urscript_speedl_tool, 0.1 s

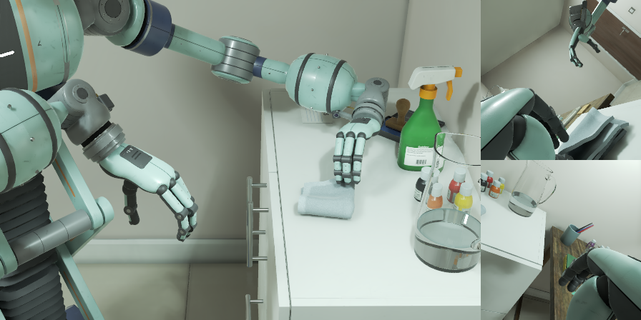R -119 627 853, 9 100 -3, 94 -9 -33, 76, tips 15 2 124, 21 92 126, 4 92 125, -12 93 121. L 203 723 1122, -14 75 -64, 39 64 66, 17, tips 15 -31 124, 21 -63 125, 4 -63 125, -13 -63 122. Camera 765, 0 52 85, 100 0 0

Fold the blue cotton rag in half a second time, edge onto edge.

speedl(in_tool([0.000, 0.000, 0.000, 0.00, 0.00, 0.00]), a=5) # right
rq_move(54) # right
set_thumb([0.000, 0.000, 0.000]) # right
set_index([0.000, 0.000, 0.000]) # right
set_middle([0.000, 0.000, 0.000]) # right
set_ring([0.000, 0.000, 0.000]) # right
speedl(in_tool([0.015, 0.043, -0.059, 0.00, 0.00, 0.00]), a=5) # left
rq_move(206) # left
set_thumb([0.000, 0.000, 0.000]) # left
set_index([0.000, 0.000, 0.000]) # left
set_middle([0.000, 0.000, 0.000]) # left
set_ring([0.000, 0.000, 0.000]) # left
